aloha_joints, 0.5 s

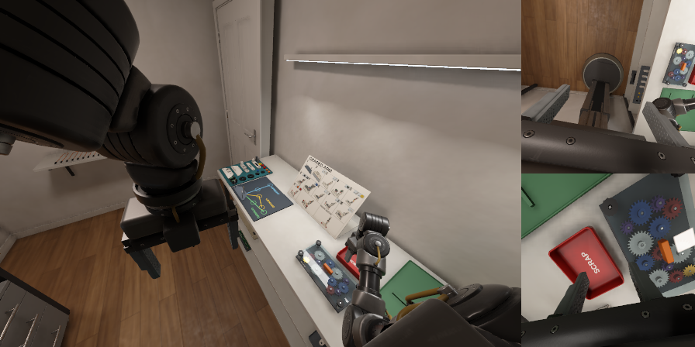R joints 9 8 47 103 -3 -115 144, 349 -552 103, 0 0 -100, 16 99 0, 60. L joints 141 4 -93 119 -60 43 -144, 317 -1 537, 0 0 -100, 0 -100 0, 110. Torso joints 935. Base. Head -23 34. Camera 132 -34 800, 76 -32 -57, -39 -92 0
[2.465, 0.063, -1.628, 2.080, -1.040, 0.756, -2.505, 1.00, 0.160, 0.139, 0.826, 1.801, -0.047, -2.009, 2.511, 0.55, 0.935, 0.000, 0.000, 0.000, -0.399, 0.601]

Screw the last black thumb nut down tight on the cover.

done
